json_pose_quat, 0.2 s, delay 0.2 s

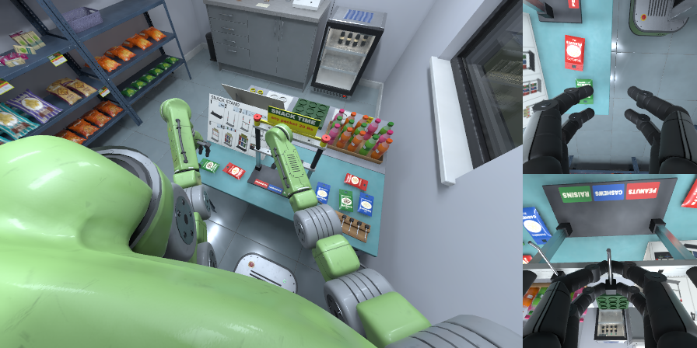R 596 133 240, 40 -2 -92, 3 100 -1, 0, tips 18 -6 143, 18 5 142, -18 14 146, -18 -12 146. L 405 464 288, 0 0 -100, -100 0 0, 45, tips 18 31 146, 18 -30 146, -18 -30 146, -18 30 146. Base. Camera 96 30 917, 47 20 -86, 40 -92 0
{"right": {"position": [0.596, 0.133, 0.240], "rotation": [0.203, 0.012, 0.979, -0.010], "gripper": 0.000, "thumb": [0.018, -0.006, 0.143], "index": [0.018, 0.005, 0.142], "middle": [-0.018, 0.014, 0.146], "ring": [-0.018, -0.012, 0.146]}, "left": {"position": [0.405, 0.464, 0.288], "rotation": [0.000, -0.708, 0.706, -0.001], "gripper": 0.045, "thumb": [0.018, 0.031, 0.146], "index": [0.018, -0.030, 0.146], "middle": [-0.018, -0.030, 0.146], "ring": [-0.018, 0.030, 0.146]}, "base": [0.000, 0.000, 0.000]}

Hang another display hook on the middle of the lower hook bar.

{"right": {"position": [0.595, 0.132, 0.240], "thumb": [0.018, 0.003, 0.138], "index": [0.018, -0.009, 0.134], "middle": [-0.018, -0.011, 0.133], "ring": [-0.018, 0.013, 0.133]}, "left": {"ring": [-0.018, 0.029, 0.146]}}
